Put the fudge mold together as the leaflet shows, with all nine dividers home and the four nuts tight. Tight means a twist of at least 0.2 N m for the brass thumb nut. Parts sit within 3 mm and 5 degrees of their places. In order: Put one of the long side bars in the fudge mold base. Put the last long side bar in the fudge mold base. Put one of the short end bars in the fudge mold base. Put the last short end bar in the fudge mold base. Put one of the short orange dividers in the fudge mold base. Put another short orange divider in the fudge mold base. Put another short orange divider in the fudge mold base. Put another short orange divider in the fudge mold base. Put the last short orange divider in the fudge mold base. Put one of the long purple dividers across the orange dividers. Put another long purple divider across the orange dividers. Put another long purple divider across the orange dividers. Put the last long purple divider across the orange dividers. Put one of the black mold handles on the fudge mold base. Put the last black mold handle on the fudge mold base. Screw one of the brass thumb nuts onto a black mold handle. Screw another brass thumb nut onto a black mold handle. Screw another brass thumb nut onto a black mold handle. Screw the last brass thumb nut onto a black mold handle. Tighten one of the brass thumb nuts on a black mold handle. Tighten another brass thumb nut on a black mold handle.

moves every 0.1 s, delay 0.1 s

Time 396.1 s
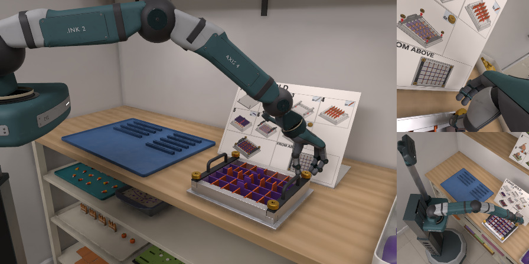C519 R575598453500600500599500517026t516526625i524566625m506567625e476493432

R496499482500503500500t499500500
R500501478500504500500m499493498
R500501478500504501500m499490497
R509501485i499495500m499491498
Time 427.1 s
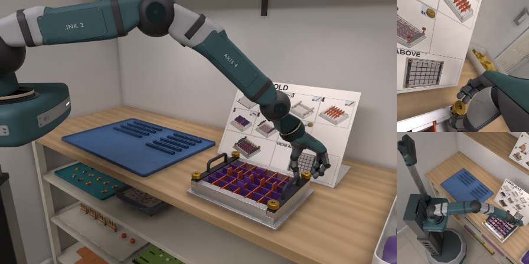C519 R575598449500599510600500501034t515522625i523571626m506571625e476493429

R500481500
R499478500
R500484500
Rt500501500
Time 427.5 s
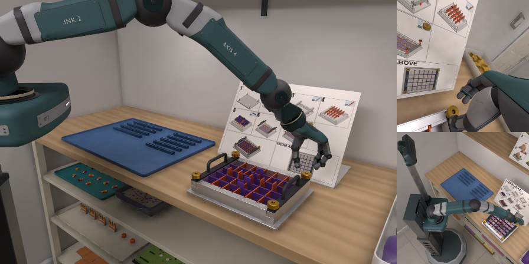C519 R575590449500599510600500501034t515522625i523571626m506571625e475488429

hold
hold
R497492497499499500500
R493484492498498499500
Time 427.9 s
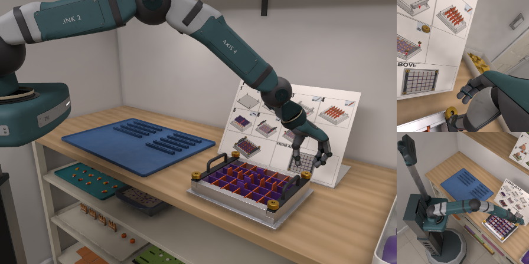C519 R575589448500600510600500501034t515523625i523571626m506571625e474487429

R483482480494494498500t500499500
R473486469490491498500m500501500
R467491463488489497500
R466496461487489497500
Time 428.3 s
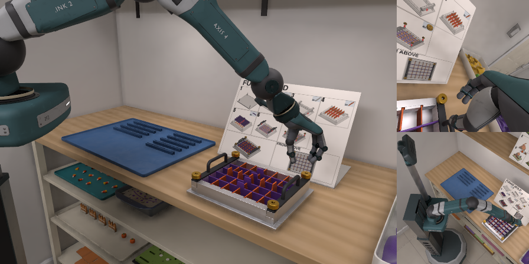C519 R565583437504600498599497513035t515522625i523571626m506572625e469473425

R465499460487489498500
R465500460487490499500
R466503462487490499500
R469505465488491499500i500501500
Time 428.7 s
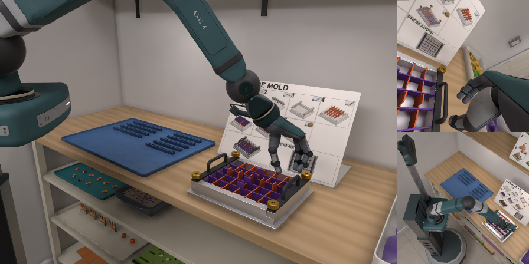C519 R551583420509598480596497528035t515522625i523571626m506572625e464463419

R475510471490493499500
R481514478492495500500
R489515487
R497513495
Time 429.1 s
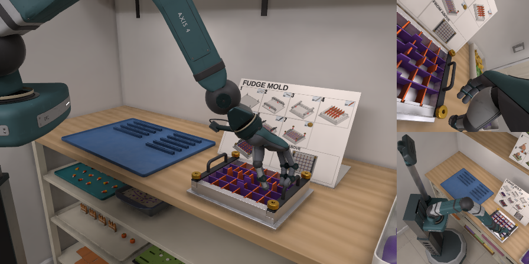C519 R543588411512595470593500536035t515522625i523572626m506572625e463463415

R500508499
R500503500500500500500
hold
hold
R501507499i500499500
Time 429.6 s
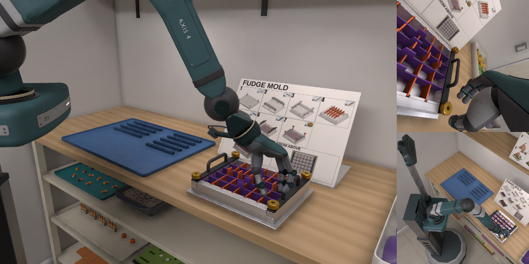C519 R543590411512595470593500536035t515522625i523572626m506572625e464464415

R501514499t500501500
R501516499m500499500
R500514499i500499500m500500501
R500512499t501506499i500496499m500497499
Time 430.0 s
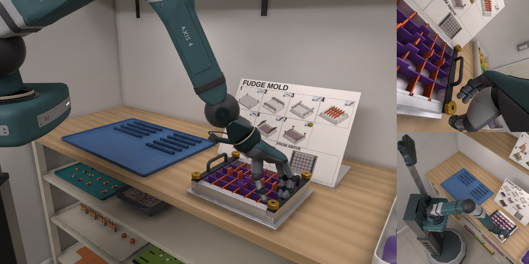C519 R543595410511595470593500535034t515523624i523571626m506572625e467468414

R500511500t500501500i500499500m500499500
R500507500i500499500m500498500
hold
Rt500499500
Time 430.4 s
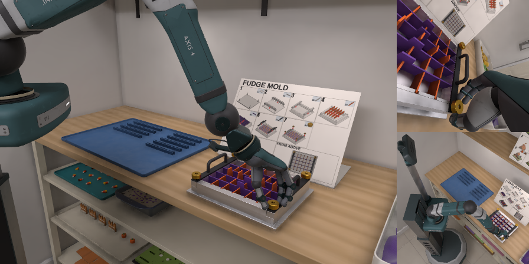C519 R543598410512595470594500535030t515524624i523569625m506570625e468471414

Rt500505500i501496500m500495500
Rm500495500
Ri500495500m500495500
Rt500499500i500495500m500495500
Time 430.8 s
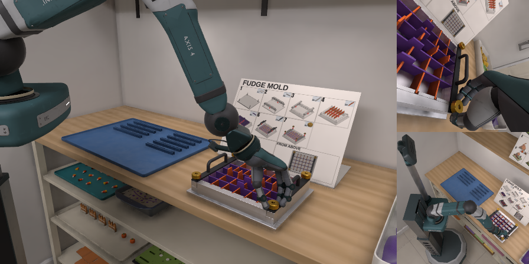C519 R543598410512595470594500535024t515527625i524566625m506565625e468471414

Rt500499500i500495500m500495500
Rt500501500i500499500m500499500
Rt502517496i499493498m500494497
Rt503532488i498487495m499488494
Rt505541480i497480492m499482490
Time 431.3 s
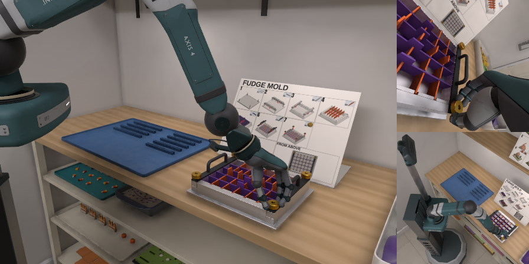C519 R543598410512595470594499535020t515528625i524564626m507563625e468471414

R500501499t505539481
R500500500t506539481i497480492m499481490
Rm498482491
hold
R500500499
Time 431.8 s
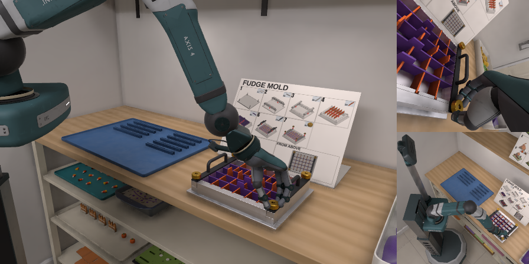C519 R543598410512595470594500535018t514530624i523564625m504561625e468471414

hold
hold
hold
R501500499504506502500
R501500498509512503500
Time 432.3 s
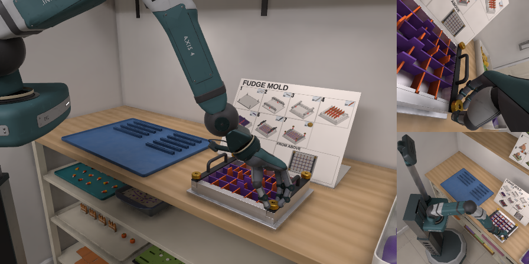C519 R543598410511595470594500535017t514530624i523564625m503560624e468471414

R501500498511515503500
R501500497511515503500
R501500497511516502500
R501500497511516501500
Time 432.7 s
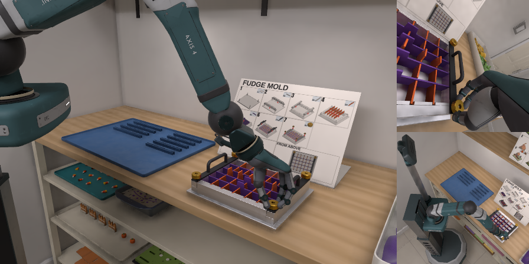C519 R543599410502599484599500515016t512531624i524564625m503560624e468471413

R501500497511516501500i497479492m502485493
R501500498511516500500
R500500498511516499500
R500501499511515499500
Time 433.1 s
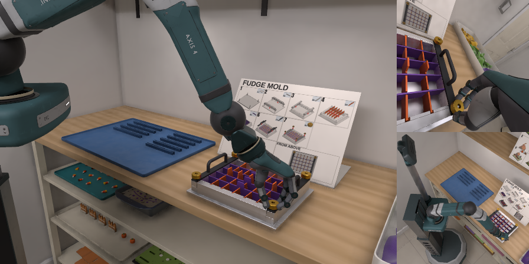C519 R543598410500600500600500492016t511531624i526563625m505560624e468471412

R500501499508512499500t511538482
R500501500506508500500
R500500500504506500500
R500501500504505499500t514537482i494479491
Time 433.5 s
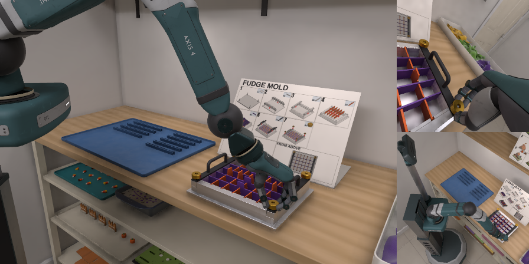C519 R543598410502599510597500477015t509532623i526562625m506561624e468471411

R500501500504505499500
R500501499504505499500
R500501500504505499500
R500501500504506499500t514538481
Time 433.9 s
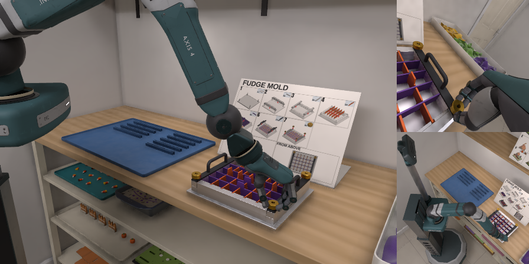C519 R543598409505599515596500471016t510531623i523564625m506561624e468471411

R500501500504506499500
R500501500504505499500
R500501500504505498500
R500501500504506498500t515538481
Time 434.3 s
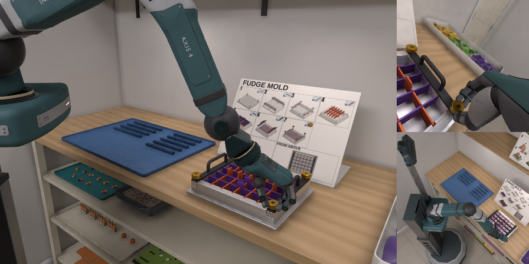C519 R543598409507598520593500464016t510531623i522564625m506561624e468471410

R499501500507509497500
R499501499509512496500
R499501500507509497500
Rt516538481i498477490
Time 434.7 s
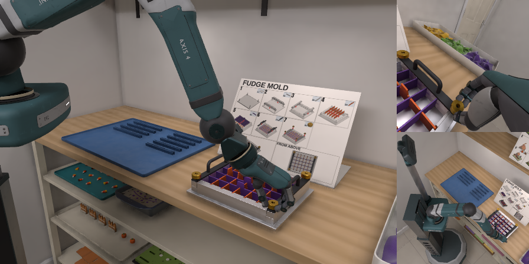C519 R543598409515595528588500452016t511532623i522564626m506561624e468471410

hold
hold
Rt508520493i497488496m500492497
R502499502t499500500i499500500m500501500
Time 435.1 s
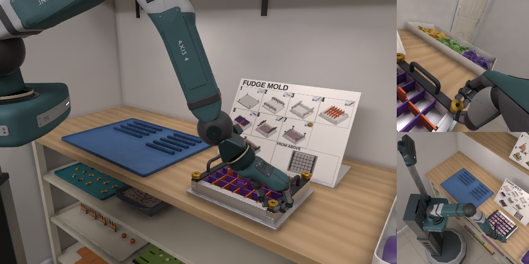C519 R542599409515595529587501451015t512532623i526564626m506560624e468471410

R502500502t499497500i499502500m500503500
R502501502499498500500t499496500i499504500m500505500
R503500503491488503500
R504499504483477507500i498502500
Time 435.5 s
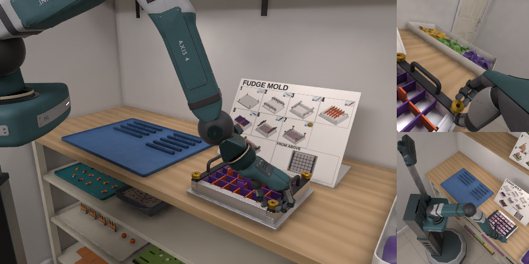C519 R543599409512596525590500456023t510528623i524568626m506564624e468471410

R504498505479471507500t501499500i499500500
R503498504478469505500i499499500m500499500
R501499504478469502500m500499500
R499500504478470500500
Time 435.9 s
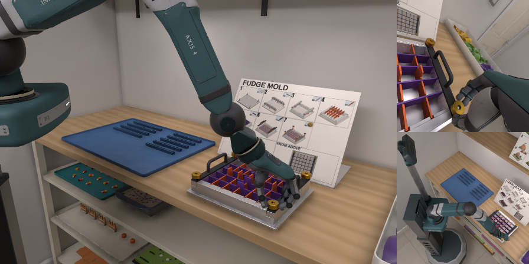C519 R544598410500600496600500499025t511526624i523568626m506565624e468471412

R498501505478470497500
R498501505479472496500t504504501i501494500m500497501
R499500503486482497500
Rt504499501i501494500m500497501
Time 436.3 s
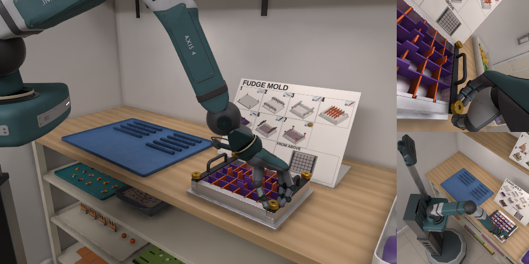C519 R543598410511595470594500535022t513527624i524564626m506563625e468471414

R499501500t502507499i500495499m500498499
R499501500500500500500t503523493i498488496m500491496
Rt504537484i497482492m499485492
Rt506540481i496479491m499483491
Rt506540481i496478491m499482491
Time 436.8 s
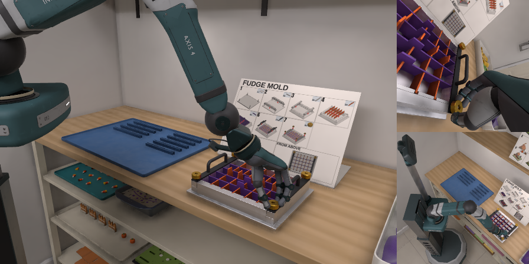C519 R543598410512594469593500536018t513529624i524563626m506561624e468471415

hold
R500501500501501500500
R501500499505506502500
R501500498509512503500
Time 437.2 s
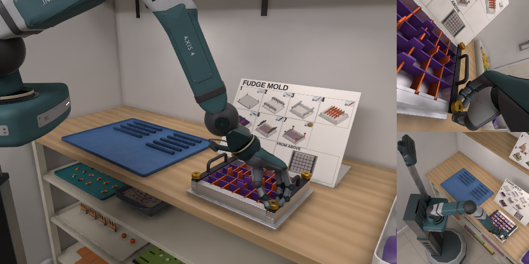C519 R543598410510595472594500533017t512530624i523563625m505561624e468471414

R501500497511515503500
R501500496512516503500
R501500496511516502500
R500500496511515501500
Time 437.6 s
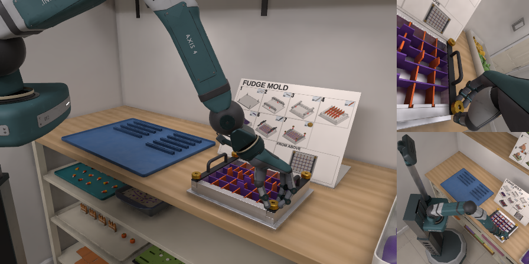C519 R543598410502599486599500512016t508531623i524562625m505561624e468471413

R500500496511516501500
R500501496511516500500t513538482
R499501496511516500500
R499501496511515499500t516538482
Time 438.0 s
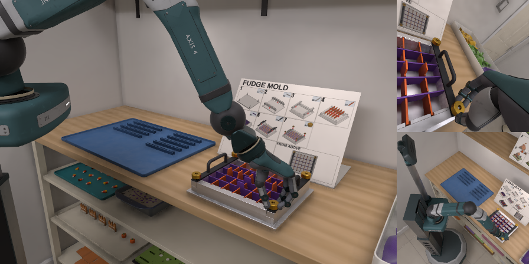C519 R543598410500600502599500490015t506532623i524562625m505561624e468471412

R499501497508512499500
R499501497506508499500
R499502497504506499500
R499502497504506499500t518537482i496478491m500481491
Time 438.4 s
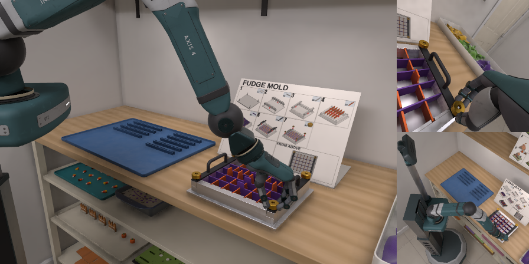C519 R543598410503599511597500477015t506532623i524562626m505561624e468471411

R499502497504506500500
R499502497504506500500
R499502498504506499500
R500501500504505498500t517536482i496476489
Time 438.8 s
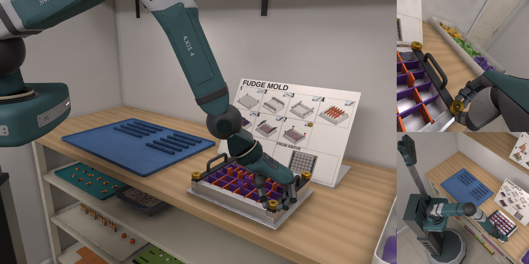C519 R543598409505599516595500469014t508533623i524563626m506560624e468471411

R500501500504505499500
R500501500504505499500
R500501501504505498500i492475489m499484492
R500501502504506498500
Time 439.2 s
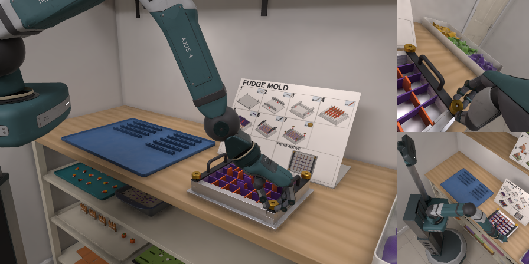C519 R543599409508598520593500462011t509534622i529562626m506558624e468471410

R500501502507509497500t518535482i490475488
R501500503509511495500i487473487m500489494
R501500503506508496500
hold
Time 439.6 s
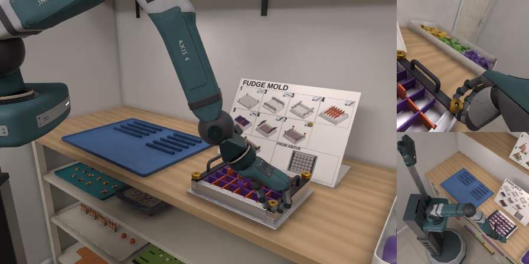C519 R542599409515595528587501451008t509536621i528564626m505555623e468471409

Rt519533484i492470486m500491495
hold
R500500501500500500500
hold
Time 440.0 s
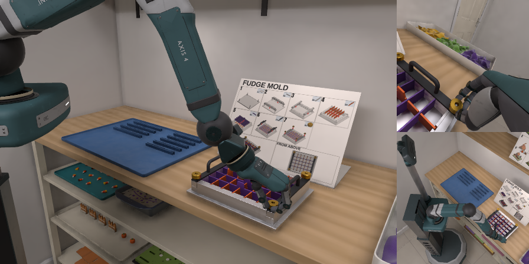C519 R542599408515595528587501451009t510536622i523565627m504554623e468471409

Rt519533483i497470486
hold
R500500501
Rt519532483m501494496
hold
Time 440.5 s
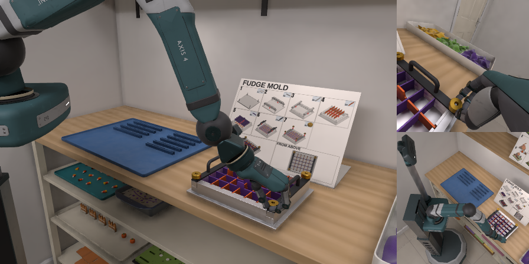C519 R542599408515595528587501451007t511537622i523566627m505553622e468471409

Ri497468485m501495497
hold
Rt516529485i498470487m500495498
hold
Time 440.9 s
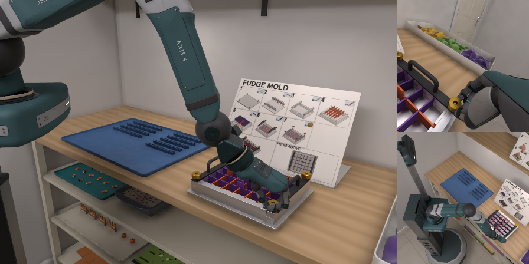C519 R541599408515595528587501450005t513537622i521565626m506548619e468471409

Rt511520492i499480493m500498499
R504499504t503505499i500495499m500501500
R505499506500500499500t500499500i500502500m500503500
Rt501497500i500503500m500505501
Rt501493500i500507499m500511502
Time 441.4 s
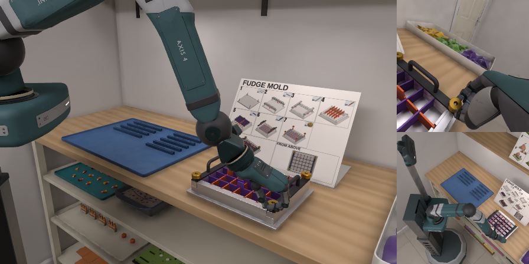C519 R542599408516595529587501450006t512536622i521566626m506548618e468471409

Rt502486501i501508499m501521505
Rt503486502i502503500m501526508
Rt502492502i502500500m501531509
Rt501498501m501529508
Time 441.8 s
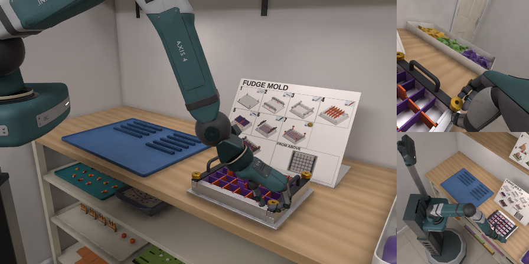C519 R542599409516594529587501450029t514523624i522573626m506560620e468471410

Rm501510503
Rm500495500
R500499500500500500500m500490499
R500498499
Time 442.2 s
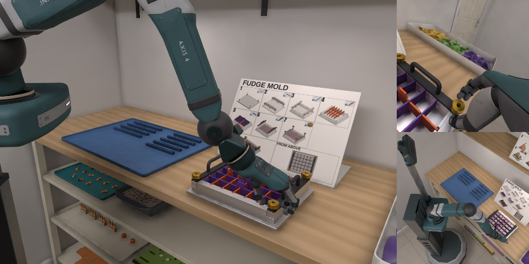C519 R543599409516594529587500451037t515523624i523572626m507577626e468471410

R501493500
R500487501
R500480501m500499500
R500478501
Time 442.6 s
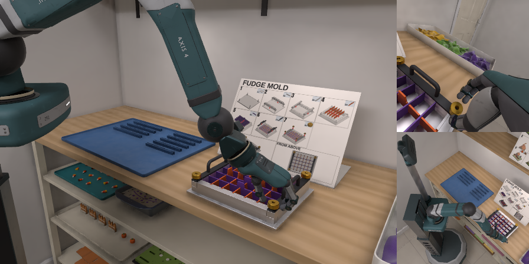C519 R543595409516594529587500450034t515523624i523572626m507572625e466467410

R500486501
hold
hold
R500500500
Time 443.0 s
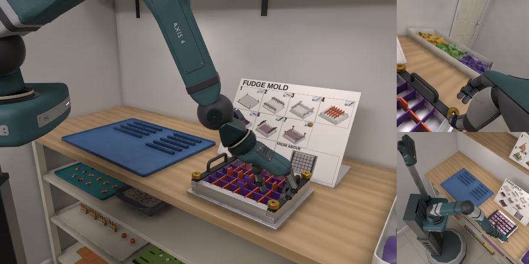C519 R543590410516594529587500451034t515523624i523572626m506571625e464465410

hold
R500500500498498500500
R501501501492490501500
R502501502486483501500
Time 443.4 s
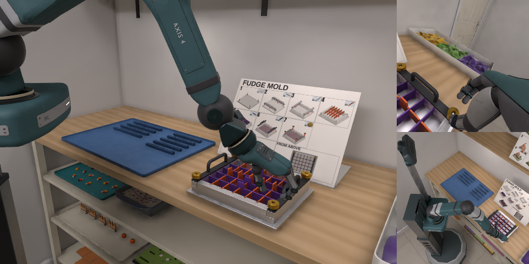C519 R543590410514596525590499456034t515523624i523572626m506571625e465465410

R502502503484480501500t500499500
R501502503484479502500
R500503503483479502500
R501503503484479501500
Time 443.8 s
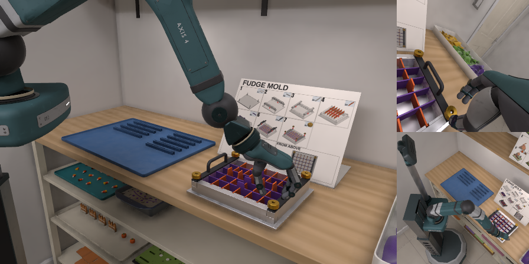C519 R543591410507600504599494485034t515522624i523572626m506571625e465465412

R501503504484480501500
R500503504484480501500
R500504504484479501500
R500505503484480501500t500501500
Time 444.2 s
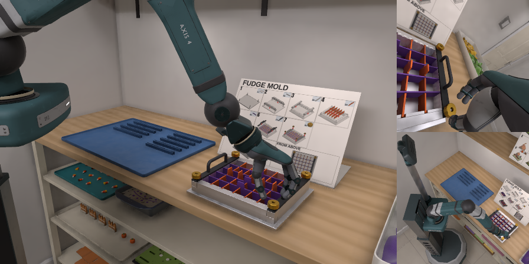C519 R543593410508598483599495516034t515522624i523572626m506571625e466466414

R500507503486482501500
R500509502489486500500i500498500
R500513501494493500500t501508499i500495499m500496499
R500513501t500504500i501494499m500496500
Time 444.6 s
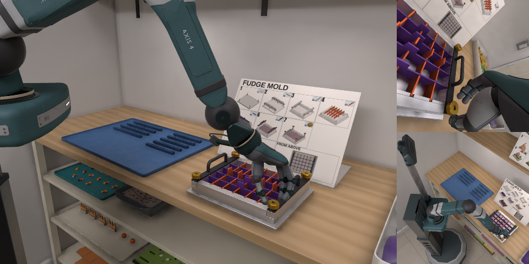C519 R543597411512594469593500536031t515524624i523570626m506571625e468469415

R500508500500500500500t500504500i501495500m500496500
Rt500497501i500496501m500497501
Ri500497500m500496500
Rt500498500i500494500m500496500
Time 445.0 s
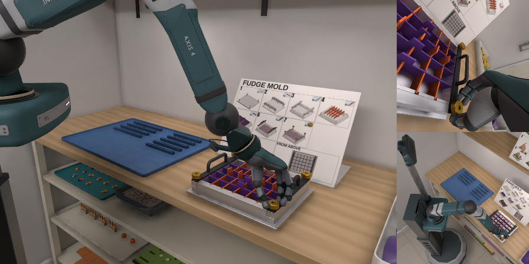C519 R544598411512594469593500536026t515525625i524565626m506566625e468471415

Ri500493500m500495500
Ri500499500m500495500
Rm500495500
Rt501511498i499492498m500496498
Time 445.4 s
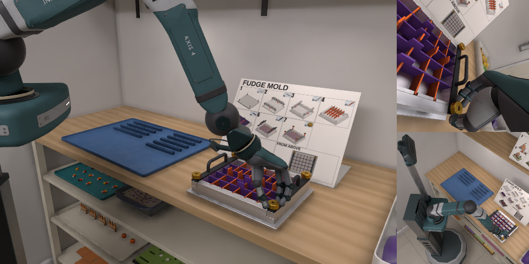C519 R544598411512594469593499536023t515524624i524563626m507562626e468471415

Rt502526492i498484495m499489494
Rt504538484i496478491m499483490
Rt504539483i496478491m499482491
Ri496477490m499482491
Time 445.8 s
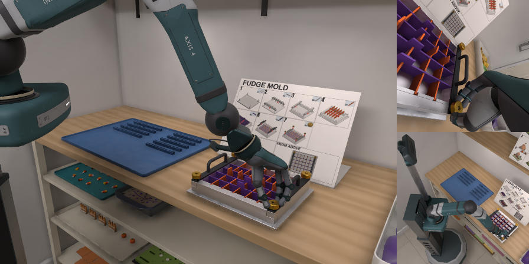C519 R544598411512594469593499536018t515527624i523561626m507561624e468471415

hold
R498501500t504539482i494479491
Rt504539482i489484493
hold
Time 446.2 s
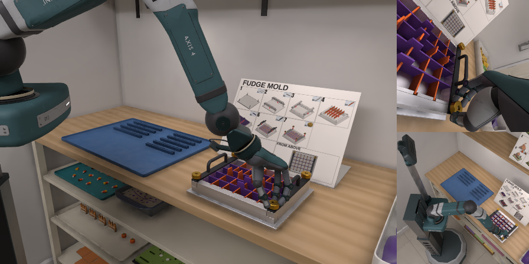C519 R544598411512594470593499536017t515527624i528558625m509561625e468471415

R499502499t506539482i492481492
hold
R499501498
hold
R500500500500500500500
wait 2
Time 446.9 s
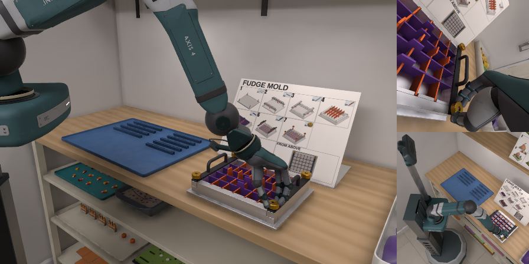C519 R544598411512594470593499536018t514527624i523560626m508561625e468471415

hold
R500500500
hold
Rt508539482i496479491
hold
Rt507534486i497482492m497484492
R499500499t503515496i500492497m498493497
R499501498t500499500i501500500m500501500
R499501497t500497500i500503500m501503500
Rt500496500i500505500m501505500
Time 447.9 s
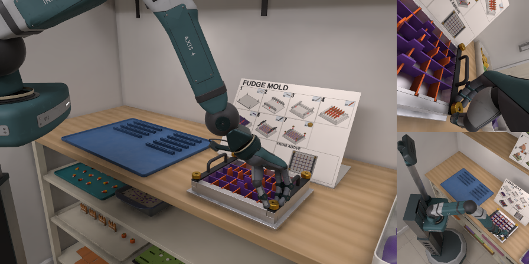C519 R544598411513594469593499536022t514525624i524561626m508563625e468471415

R499501498500500501500t501493500i500512500m501510500
Rt501496500i500513499m500510499
Rt501499500i500512500m499506500
Ri500508499m498501500
